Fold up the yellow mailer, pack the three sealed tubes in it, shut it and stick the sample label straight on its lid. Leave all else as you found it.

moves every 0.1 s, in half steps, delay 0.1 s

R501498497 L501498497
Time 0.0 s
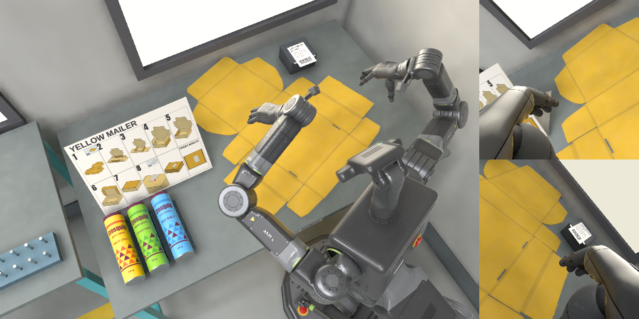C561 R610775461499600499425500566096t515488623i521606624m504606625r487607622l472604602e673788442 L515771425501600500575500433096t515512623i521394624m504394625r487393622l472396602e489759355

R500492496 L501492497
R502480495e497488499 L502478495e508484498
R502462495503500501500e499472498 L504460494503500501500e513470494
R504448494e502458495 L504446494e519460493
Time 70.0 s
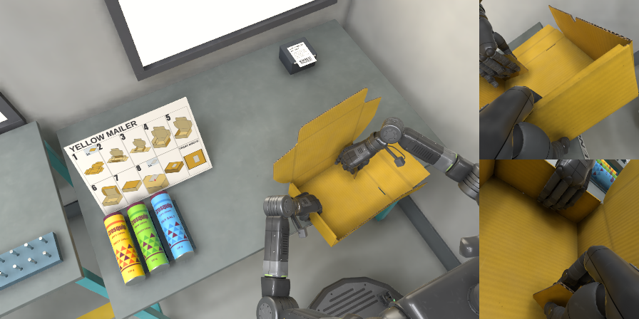C561 R589820406500600499405500469000t518530623i521543623m505540622r488547622l472588609e673778372 L550824365511599494413507451004t515461622i520442624m504442623r488442621l472441609e515793283

hold
L507530490t502485495i500506498m500501500r500501500
L507532490t500501500i500501500m500501500r501500500
L506534489i500499500m500499500r500499500l500499500
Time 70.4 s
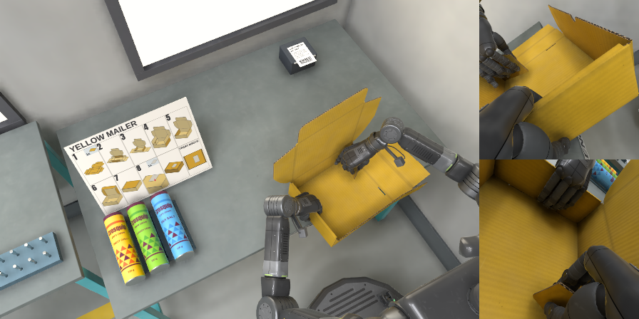C561 R589820406500600499405500469000t517530623i521543623m505540622r488547622l472588609e673778372 L550825365511599494413507451005t515463623i520442624m504442623r488443620l472441609e515794283

Lt500500499i500498500m500498500r500497500l500498500
Lt500499499i500497500m500496500r499497500l501496500
Lt500500499i500496500m500496500r500496500l502496500
Rt499524491m500498499 Lt500510500i500490501m500490501r500490501l501490500
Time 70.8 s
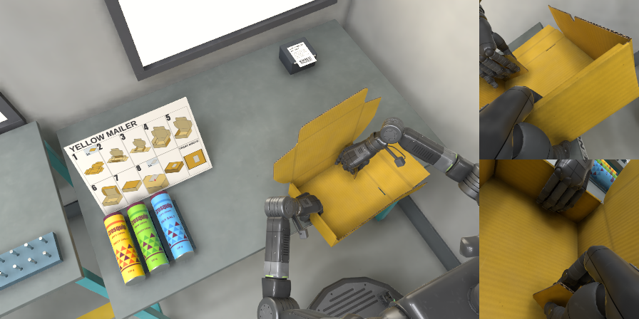C561 R589820406500600499405500469000t518530623i521543623m505540622r488547622l472588609e673778372 L550825365512599495413508451011t515466623i520440624m504439623r487440620l470439609e515794283

Lt500513501m500491502r500490501l502490500
Lt500512501r500492501l502491500
L499528487t500505501i501497501
Lm500499501l502497500
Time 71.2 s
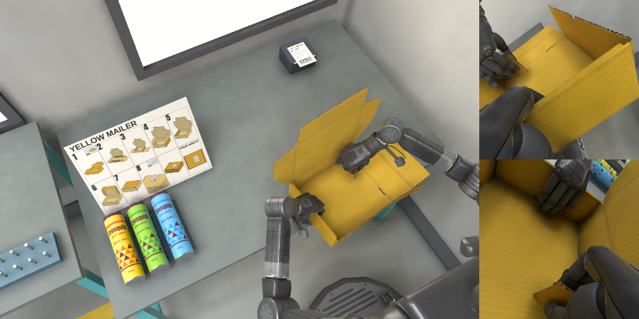C561 R589820406500600499405500469000t517530623i521543623m505541622r488547622l472588609e673778372 L551825365512599496413508451032t515478624i521430625m504430625r488429622l471428609e515794282

Lm500498501r500499500
hold
L499520487t501495501i500506500m500504501r500505500l502505500
L499506487r500505500
R487498491500502500500 L484498485493502494500t500495500i500506500m500505500r500505500
R469496481500508500500 L459498484497510495500t500494500i500506500m500506500r500505500l501504500
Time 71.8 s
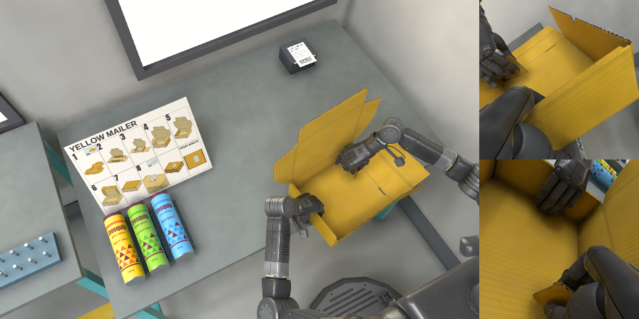C561 R589820406500600498405500469000t517530623i521543623m505541623r488547622l472588609e673778372 L551825365512599494413508451025t515474625i521435626m504433626r488433622l472432609e515794283

R454498473500512500500 L438500485503514496500t500494500i500506500m500506500r500505500l501504500
R449498471500514500500 L428500487505516497500t500495500i500506500m500505500r500505500l500505500
R451500470500516500500 L429500489505516497500t500494500i500506500m500506500r500505500l500505500
R455500470501516502500 L431500490505516497500t500494500i500506500m500506500r500505500l500505500
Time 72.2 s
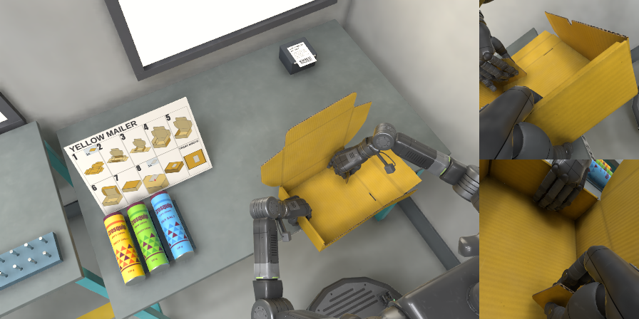C561 R580820401501600498403500477000t517530623i521543623m505541623r488547622l472588609e670780372 L539825362513599495409510460012t515468625i521441626m504440626r488439622l472436609e511791281

R464500475501512502500 L448506493506514499500t500499500i500507500m500506500r500505500l500505500
L473518495i500502499m500506499r500505500l500505500
R496500495 L495522498t500490497i499506498m500502499r500507500l500507500
L499522498t501477492i499511495m500503498r500507500l500507500
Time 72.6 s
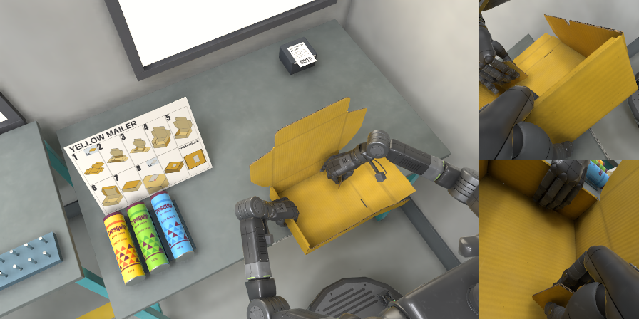C561 R574820397500600499401500484000t517530623i521543623m505542623r488547622l472588609e666782371 L531825361514599498406512468006t516467625i521444626m504446625r487446622l472444609e509789282

Rm500496497 Lt502466485i498518492m501507496
Lt503463483i498520491m501508496r501505498
Lr501506497
Rt500518495i498487493 Lt502473489i500515494m500505498r501505498
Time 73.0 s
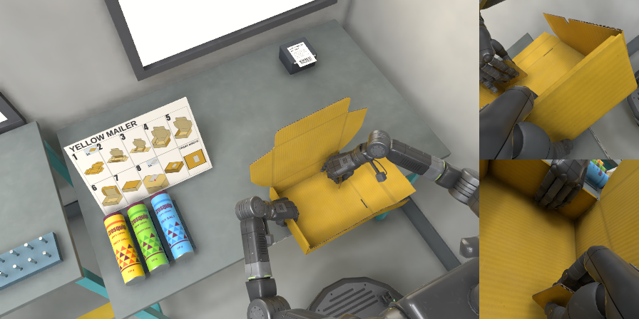C561 R574820397500600499401499484000t517530623i521543623m505541623r488547622l472588609e666782371 L530825361513599498406511468003t517464625i521445626m505447624r487449622l472449609e508788282

Rt500506498i499496498m500499499 Lt500491497i498506498m500502499r500501500
Rt500499500i500501500m500501500 Lt499501500i498500500m500499500r500499500l500499500
Rm500501500r500502500l500501500 Lt499502500i499499500m500498500r500498500l500498500
Rt500499500i501502500m500502500r500503500l500502499 L500520496t499502500i499498500m500498500r500497500l500497500
Rt500498500i500502500m500503500r500504500l500503499 Lt499503500i499497500m500497500r500497500l500497500
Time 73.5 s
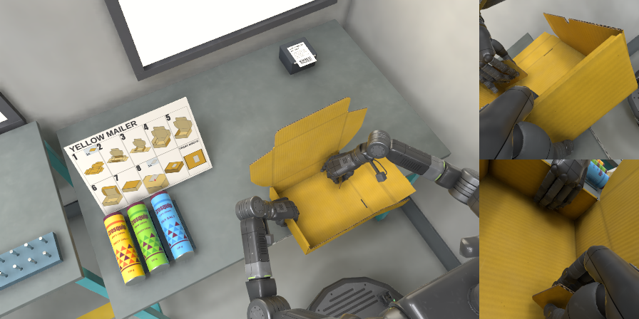C561 R574820397500600499401499484001t517528623i521545623m504543623r488548622l472589609e666782371 L530825362513599498406512468006t517466625i521444626m505445624r487448622l472448609e508788282

Rt500495500i501509501m500508501r500506500 Lt499506499i499492499m500494500r500493500l500494500
Rt499488501i501523503m500519502r499518501l500508497 Lt498513500i499488499m500488501r500488500l500487500
Rt498484501i500525503m500524503r499519500l500511495 Lt497520500i500480499m499484501r501484500l500482500
Rt498485501i500517501m500517502 Lt497528499i501479499m499479501r501484499l500482501
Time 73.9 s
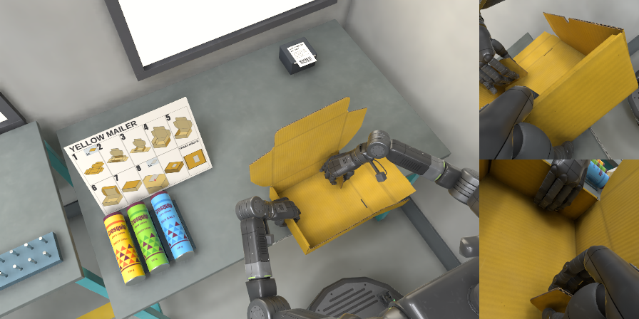C561 R574820397500600499401499484022t516520623i522560625m504556624r487560622l472594607e666782371 L531826362513599498406512468018t517469623i519435625m505437624r487438622l472438609e509789282

Rt499495501m500511501r500507499l500503498 Lt497534498i501483500m499475499r500483499l501480500
Rt500502500i500501499r500504500 Lt497534498m500486500l501486500
Rl500499500 Lt498529498i501497501m500495500r499490500l501491499
Rt500504500l500501500 Lt500524499m500502501l500496499
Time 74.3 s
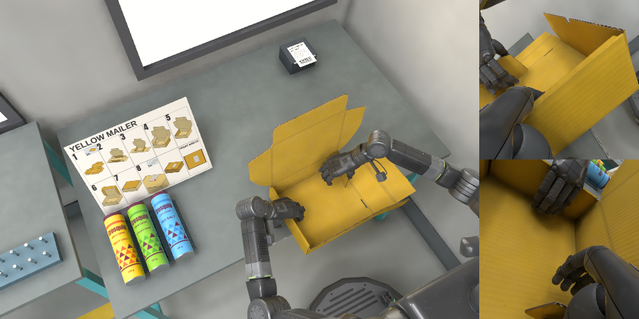C561 R575820397500600499401499484043t515512624i521571625m504571626r487571622l473596607e666782371 L531825362513599498406511467062t514492622i520415625m504413625r487418622l472415610e509789282

Rt500503500l499500500 Lt500519498
Rt500503500l500499500 Lt500516499r500499500l500499500
Rl500498501 Lt500516499
Rl501497501 Lt500512499
Rl500496502 Lt500510499
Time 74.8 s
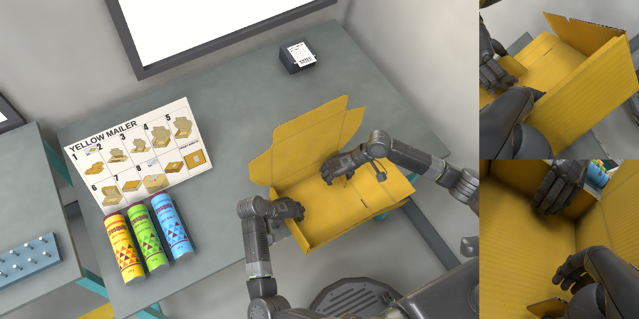C561 R575820398499600499401499484041t515515624i521571625m504571626r487572622l472595607e666782371 L531825362512599498406510467066t514497622i521416625m504415625r487416622l472413609e509788282

Rl500496502 Lt501506499
Rl500496501
Rt499501500l500498500
Rl500499500 Lt501505500
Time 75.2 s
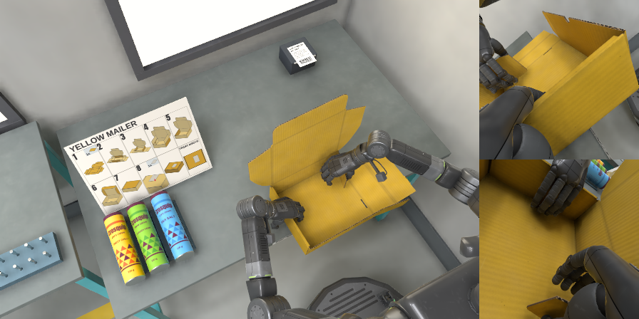C561 R574820397500600499401499484041t515515624i521571625m504571626r487572622l472589609e666782371 L531825362511599497406510467066t515496621i521416625m504415625r487416622l472413609e508788282

Rl500496500
Rl500494500
Rl500494500 Lt501505500
Rl500495500
Rt500500501l500496500 Lt501504500
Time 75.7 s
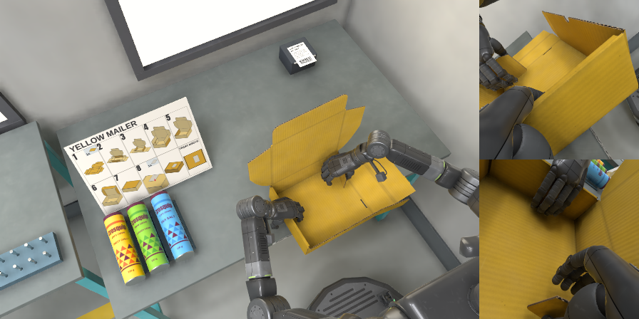C561 R574820397500600499401499484041t515515624i521571625m504571626r487572622l472581609e666782371 L530826362511599497406510468065t515496621i521416625m504415625r487416622l472413609e508788282

Rl500495500
Rl500496500 Lt501503501
Rt500500499l500496500
Rl500496500 Lt501502501
Lt501502501
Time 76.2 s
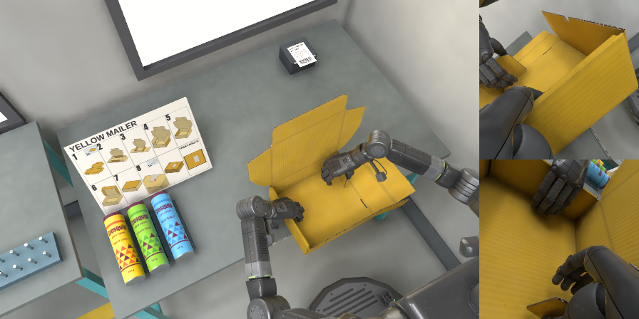C561 R574820397500600499401499484041t515515625i521571625m504571626r487572622l472576609e666782371 L530826362511599498406510468065t515496621i521416625m504415625r487416622l472413609e508788282

Lt501501501
Lt501501501
Lt501500501
Lt501500501
Lt501499501
Lt501499501
Lt501498501
hold
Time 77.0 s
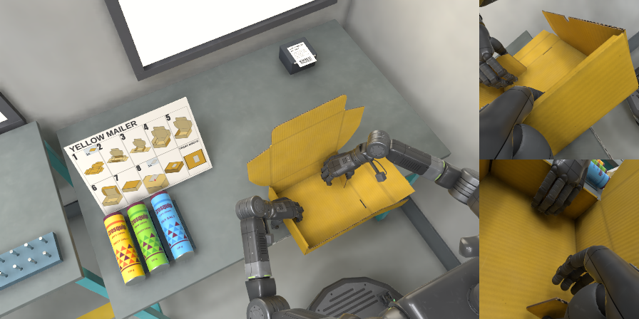C561 R574820397500600499401499484041t515514624i521571625m504571626r487572622l472574609e666782371 L530825362511599497406510467062t515493622i521416625m504415625r487416622l472413609e508788282

Lt501498501
Lt501498501
hold
Lt501498501
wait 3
Lt501497501
hold
R500492500 Lt501497502
R509462500
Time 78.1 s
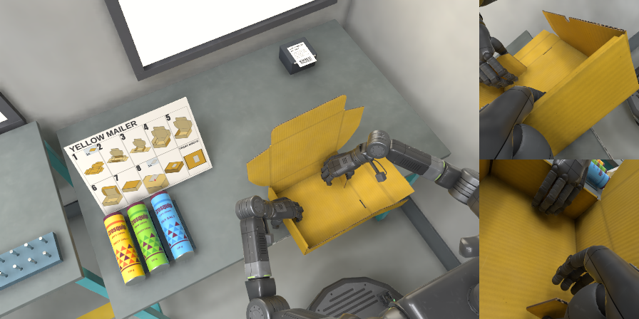C561 R574820397500600499401499484041t514514624i521571625m504571626r487572622l472574609e666782371 L530825362511599497406509467060t515491623i521416625m504415625r487416622l472413609e508788282

R520430500500504500500 L506516495
R528438509498516501500 L506488495
R529468515494530501500 L509452496
R529486520492538502500 L513418499502494499500t501499500
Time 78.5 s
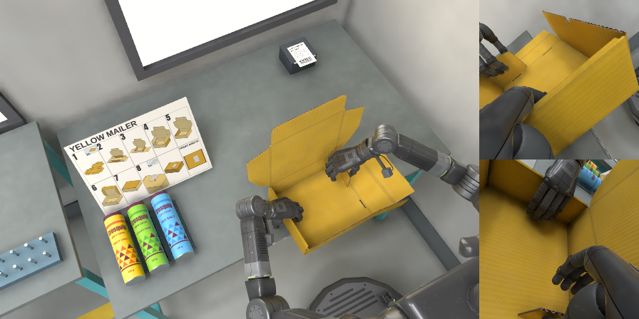C561 R578810398499600498400499491041t515514624i521571625m504571626r487572622l472574609e672779372 L530824361512599496406510467058t516489625i521416625m504415625r487416622l472413609e507788282

R530486517493540503500 L516406497505488506500t499501500
R533486518494540505500 L522408494505484511500t499502500
R531488519493540503500 L526414499506484513500
R529490520493540503500 L540444515501488513500
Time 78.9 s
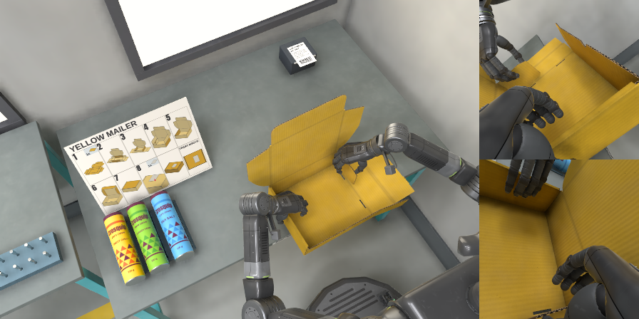C561 R583808402496600494401497515041t515514624i521571625m504571626r487572622l472574609e677780371 L532808361508600500408508461059t515489625i521416625m504415625r487416622l472413609e505785281

R530490521495540503500 L556478529497492512500
R532490521495540503500t501510499i499497499m500497499r500498499l501496500 L568496537494496511500t500501499
R531486519495540503500t502520497i499492498m500495498r500497499l501494500 L564506534495496509500
R531486519493540503500t503529494i499487497m500492498r500496499 L544540524496498506500
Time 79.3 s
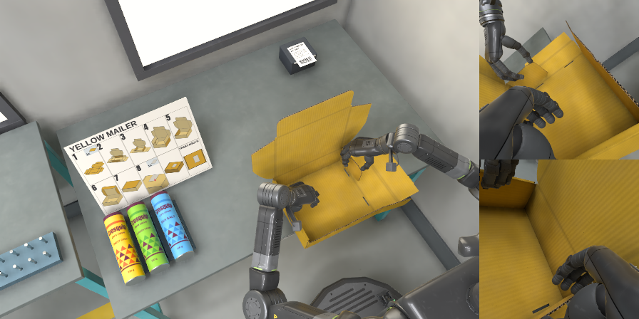C561 R589806406492599491409496541040t514515624i521570625m504571625r487573622l472573609e682781369 L542801366499600499410499456060t515490625i521416625m504415625r487416622l472413609e507784288

R529488520493540503500t502522495i500491498m500496499l500503500 L523578511499498503500
R529490520493540503500t499491503i501508502m500505502r500501500 L511598504
R528488518495540503500m500507502 L504592500
R528486518495540503500 L504578500e521530484
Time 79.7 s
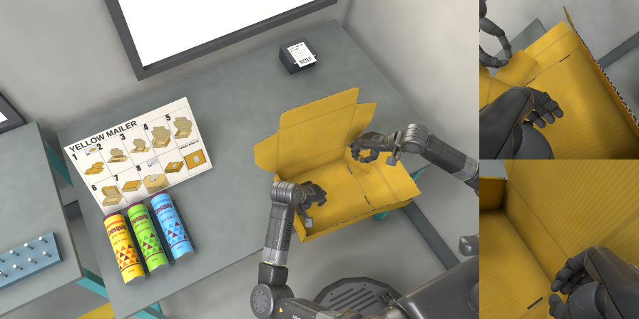C561 R595804410487598489424497565009t516539620i521561623m504565624r487570621l473572609e686781367 L548814369497600497411496454060t515491624i521416625m504415625r487416622l472413609e512788290

R528488518495540503500e513498499 L504562498
R528488518493540503500 L504536498
R528494518495536503500 L499516498
R519532507496524500500
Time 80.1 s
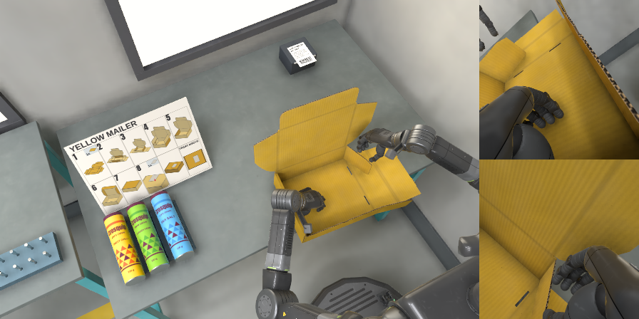C561 R601801413481598489445499584033t515522625i521571625m504571626r487572621l473573609e689781366 L549825370498600498411497454059t515491624i521417625m504417625r487416622l472413609e515792287

R506568495
R494574472 Li499498500
R484552452 Li499497500m500498500
R467524434503500496500 Lm500497501
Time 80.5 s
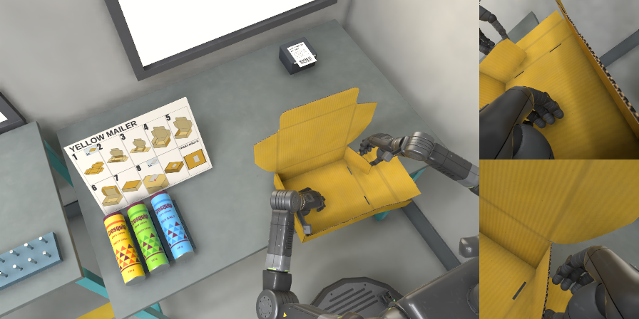C561 R602812411480597489454501589034t515522625i521571625m504571626r487572621l473573609e691787361 L549825370499600499411498454058t515491624i521417625m504417625r487416622l472413609e515792287

R450508426504500494500
R431498433
R421498449501498497500 Li499496501m501497501
R411498471i499500500
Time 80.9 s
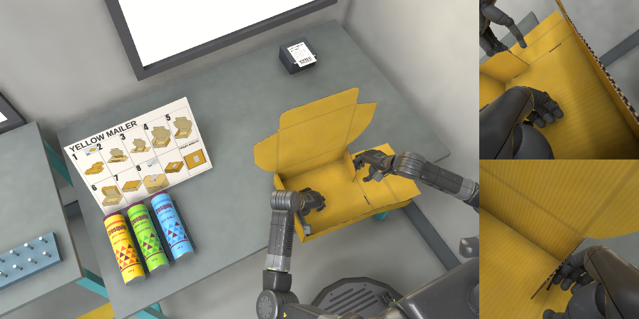C561 R592814398482598491454500589034t515522625i521571625m504571626r487572621l473573609e681792359 L549825370499600499411498454059t515491624i521417625m504417625r487416622l472413609e515792287

R406502488499500498500 Lm501496502
R414502509
R428502520 Li499496500
R457502518 Lm500497501
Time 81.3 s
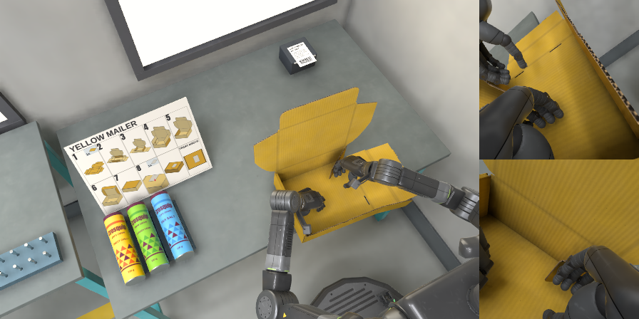C561 R575815396484598491454501589034t515522625i520571625m504571626r487572621l473573609e664792361 L549825370499600499411499454060t515491624i521416626m504416625r487416622l472413609e515792287

Ri501500500
Li499496500
R506496499
R533482491 Li499496500
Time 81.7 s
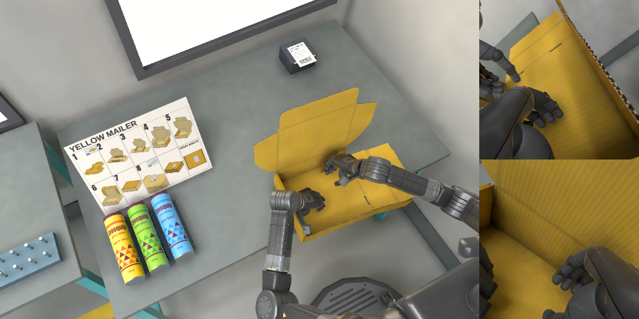C561 R571815397484598491454501589034t515522625i521571625m504571626r487572621l473573609e662792361 L549825370499600499411499454060t515491624i521416625m505416625r487416622l472413609e515792287

R563468484
R584460490m499501499e573488506 Lm499497501
R585456502
R576446517
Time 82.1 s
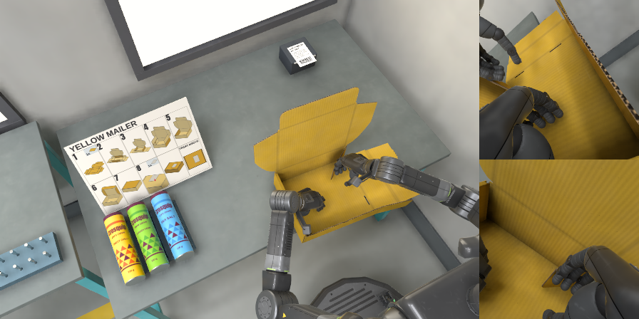C561 R583809395483598491454500589034t515522625i521571625m504571625r487572621l473573609e675790362 L549825370499600499411499454060t515491624i521416625m504415625r487416622l472413609e515792287

R564444523m500500501
R540460519
hold
hold
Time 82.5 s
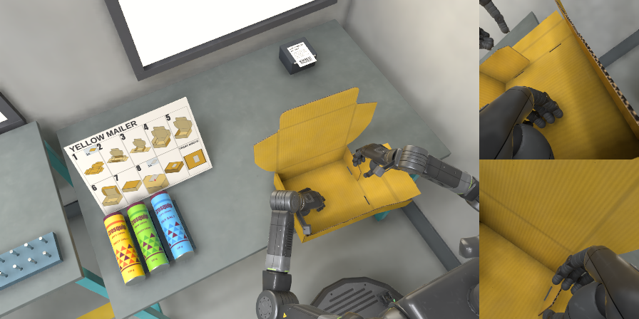C561 R594800398483598491454500589034t515522625i521571625m503572625r487572621l473573609e681787364 L549825370499600499411499454060t515491624i521416625m504416625r487416622l472413609e515792287

hold
hold
hold
Lm499497502
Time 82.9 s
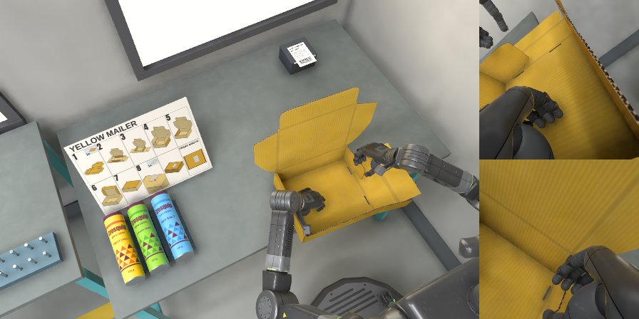C561 R594800398483598491454500589034t515522625i521571625m503572626r487572621l473573609e681787364 L549825370499600499411499454060t515491624i521416625m504416625r487416622l472413609e515792287

R518500496495500503500
R551502487481502507500
R581504480472504511500 Li500496500
R590506476467506511500
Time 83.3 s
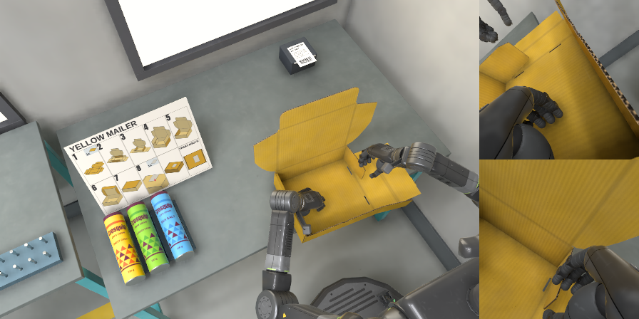C561 R602800396479596481455508589034t515522625i521571625m503572626r487572621l473573609e690787361 L549825370499600499411499455060t515491624i520415625m504416625r487416622l472413609e515792287

R588506472467504511500 Li501497500
R585506469469504510500
R575504456477502508500 Lm499495501
R558504435487502506500
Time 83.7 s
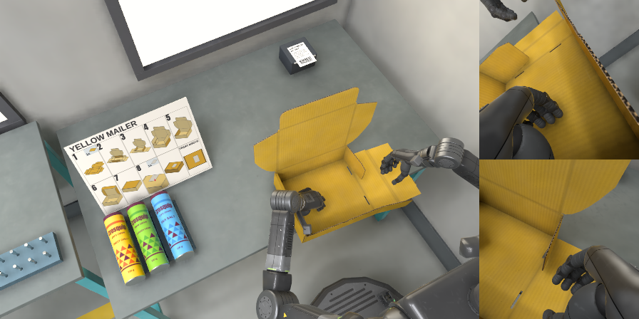C561 R619801388472589464457522587034t515522625i521571625m503572626r487572621l473573609e707784352 L549825370499600499411498454060t515491624i521415625m504417625r487416622l472413609e515792287

R544506420495500504500
R541508413499500503500 Lm499495502
R531528435504502500500 Lm499495502
R512564470513504494500
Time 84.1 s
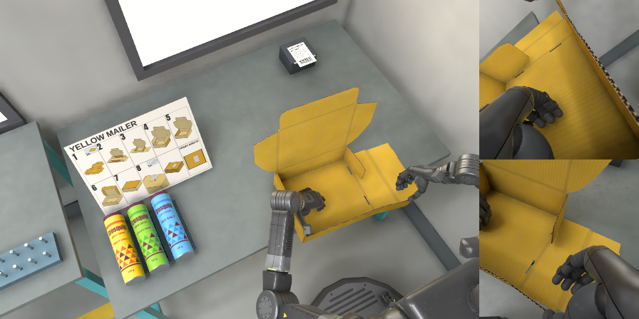C561 R627803374469588463457522587034t515522625i521571625m503572626r487572621l473573609e718782343 L549825370499600499411498454060t515491624i521415625m504416625r487416622l472413609e515792287

R493576514515504491500
R480560547514504491500 Li501499501
R467530571509502491500 Lm499494502
R451508580507502490500
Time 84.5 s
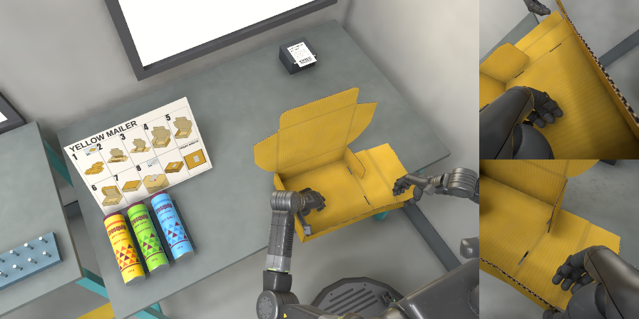C561 R626815377473592472460515590034t515522625i521571625m503572626r487572621l473573609e719785336 L549825370498600499411498454060t515491624i521415626m504416625r487416622l472413609e515792287

R432494576506500489500 Li501499500
R414490562506500489500
R401492537505500487500t501502499
R393490512505500487500
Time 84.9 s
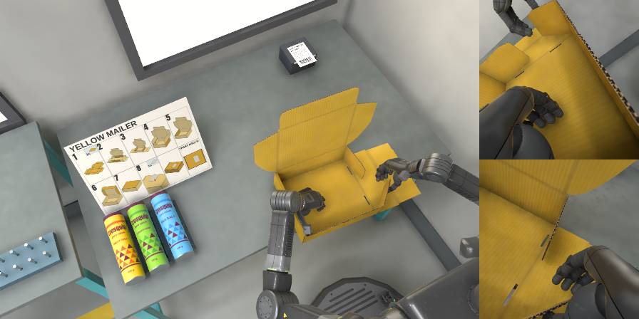C561 R612815391480595475461515591035t514521625i521571625m503572626r487572621l473573609e701791349 L549825370499600499411498454060t515491624i521415626m504416626r487416622l472413609e515792287

R395492487504500489500t501503499 Lm499493501
R404498465505500491500 Li501500499
R422504446504502494500t501502500
R439504431
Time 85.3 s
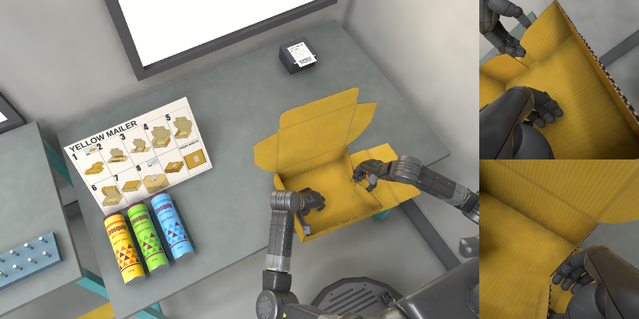C561 R591814386488597478463516591033t514523624i521571625m503572626r487572621l473573609e675795356 L549825370499600499411499454061t515491624i522414625m504416625r487416622l472413609e515792287

R461504426t502500500 Li500501500
R474506424500500500500
R486506441t501499501 Lm498493502
R493502470t501498501 Li500502501
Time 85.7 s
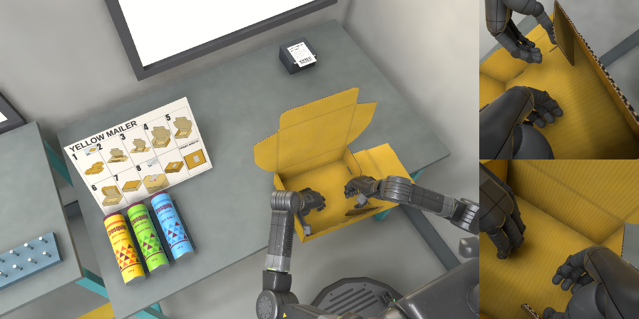C561 R585815372488597479463515592032t516524624i521571625m503572626r487572621l473573609e669799352 L549825370499600499411498454061t515491624i521414625m504416625r487416622l472413609e515792287

hold
R499502498 Li500502501
R502494514506500499500t501495500
R507482543521502501500 Li499502500m499493502
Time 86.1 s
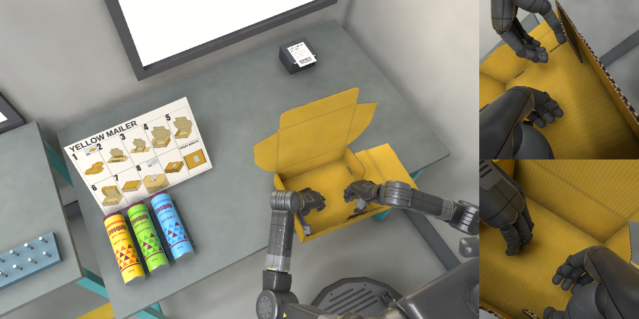C561 R585815371488597479463515592031t515525624i521571625m503572626r487572621l473573609e669800352 L549825370499600499411499454060t515491624i522415626m504416625r487416622l472413609e515792287

R515474561531504505500t501496500
R523474555535506508500t500498500
R529478539534506511500 Li499503500
R529480529535506513500e555496494
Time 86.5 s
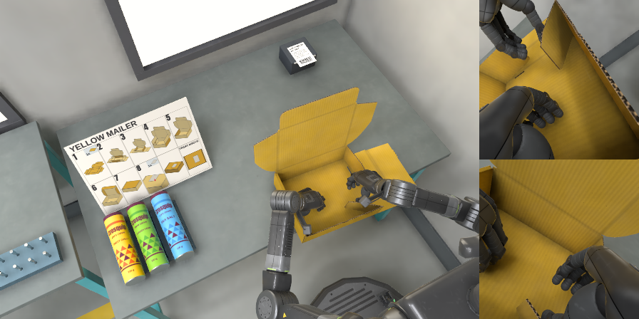C561 R588811382484599499466495594035t516521624i521571625m503572626r487572621l473573609e673798354 L549825370499600499411499454060t515491624i521415625m503415625r487416622l472413609e515792287

R529482524535506513500
R528484522535506513500t499500500 Lm500493502
R536480521529504511500t499501500
R548474522521502508500
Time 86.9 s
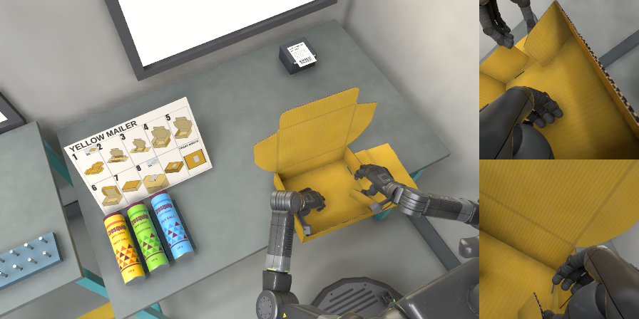C561 R593807388476594523471470591036t516521624i521571625m503572626r487572621l473573609e684797352 L549825370499600500411499454060t515491624i521415625m503416625r487416622l472413609e515792287

R550462523505500502500t500501500 Li500503500
R540448519484498494500t500501500
R520450510479498492500 Lm500493502
R506472504487498495500
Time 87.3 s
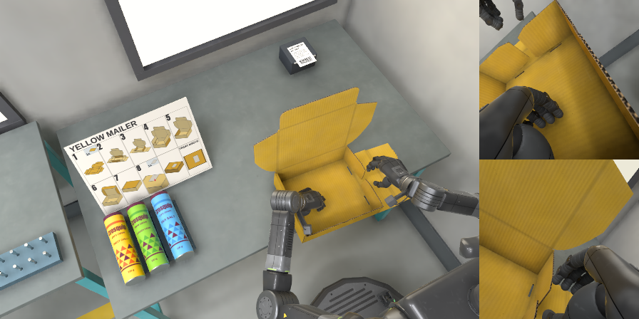C561 R602798391476594522470471591034t515522624i521571625m503572626r487572621l473573609e693793353 L549825370498600500411498454060t515491624i521416625m504416625r487416622l472413609e515792287

Lm500493502
hold
R499498503
R501498506499498498500t500497500i500503500m501503499r500503500l500503500
R514500520495486494500t500492500i500509500m501508499r500509500l500507500e530472512 Li500502500
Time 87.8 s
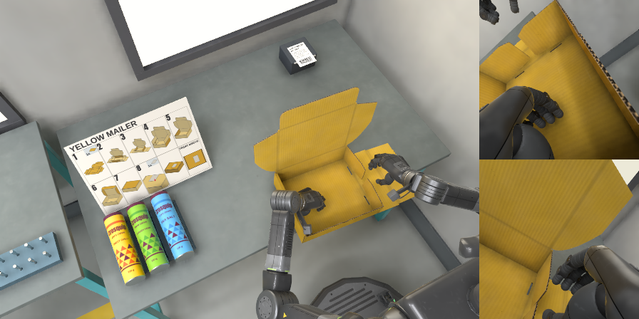C561 R603797391477595519470474592034t515522624i521571625m503572626r487572621l473573609e691791356 L549825370499600500411499454060t515491624i521416625m504416625r487416622l472413609e515792287

R528502536492472488500t500486500i500514500m500513500r500513500l500513500e555450519
R539502546491464486500t500483500i500517500m500517500r500515501l500514500 Lm500493502
R538504544491462485500t500487500r500513500l500511499
R536502545491462485500
